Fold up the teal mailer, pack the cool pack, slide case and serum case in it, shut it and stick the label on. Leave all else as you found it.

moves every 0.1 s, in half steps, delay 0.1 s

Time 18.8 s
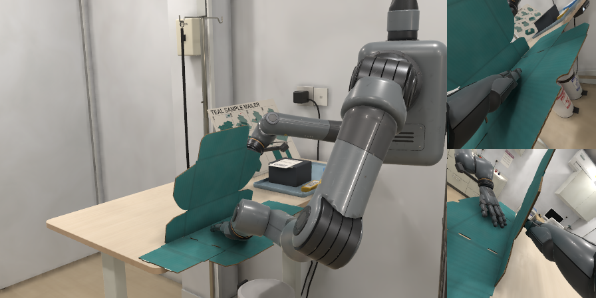C512 R511613611481597483429474434028t556604574i533643596m506653601r478645597e624573628 L505637553492596525529527408029t558397574i533357595m506345599r478355596e540577435

R557536449t504498500 Lm500510511r501507507
R538534464t504498500 Lr501507507
R508514491 Lm500511511r501507507
R468480528500500500500t503499500 Lm500511511
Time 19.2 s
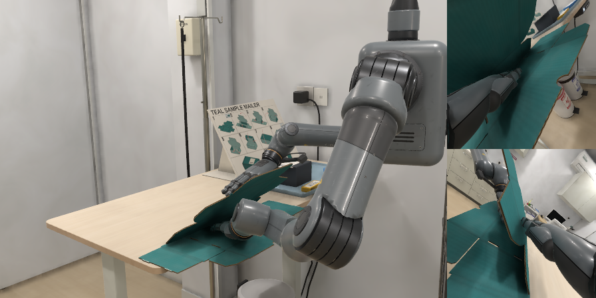C512 R520618603481597482429474434029t558603574i533643596m506653601r478645597e632574624 L505637553491596525529527408029t558397574i533357597m506346600r478356597e540577436

R444462560 Lm500511511
R435468576t502499500 Lm500511512
R442484587t501500500
R460504597
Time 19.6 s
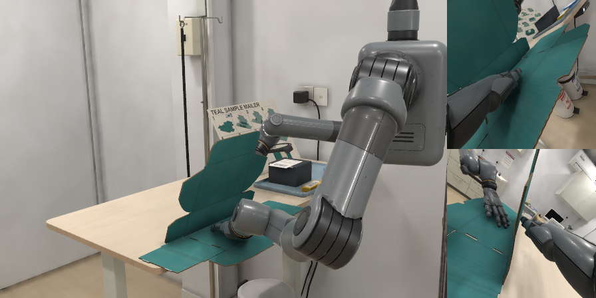C512 R507612619481597482429474434029t560602574i533643596m506653601r478645597e619572630 L505637554491596526529527408028t558397574i533357597m506346600r478356597e540577435

R483522601
R504534600t498501500 Lm500511511
R526540599
R544542593 Li499505505
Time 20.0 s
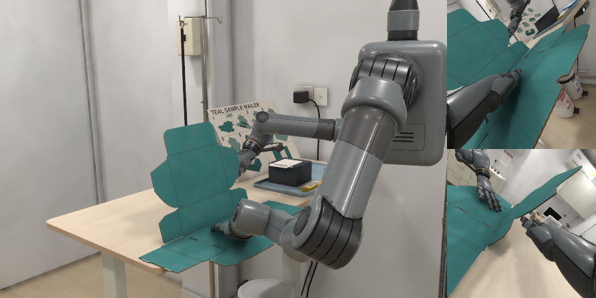C512 R508618641481596482429474434029t560603574i533643596m506653601r478645597e612570632 L505637554491596526529527408028t558397574i533358597m506346600r478356597e540577435

R541534572t498500500 Lm500512512
R521516534
R504504508t499500500 Li499504504m500512512r501505506
hold
